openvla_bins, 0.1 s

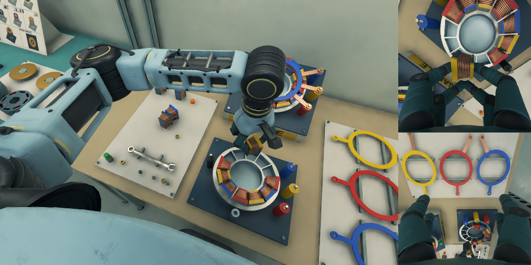R 450 59 334, 0 55 83, -38 77 -51, 112, tips 19 -66 131, 19 66 131, -19 66 131, -19 -66 131. L 134 16 494, 12 51 85, -94 34 -7, 26, tips 18 19 130, 19 -23 131, -19 -5 130, -19 5 130. Base. Camera 1443, 0 -55 -83

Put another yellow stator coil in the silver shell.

128 128 128 128 128 128 255 128 128 128 128 128 128 128 128 128 128 128 128 139 133 126 128 132 135 26 128 128 128 128 128 128 128 128 128 128 128 128 128 128 128
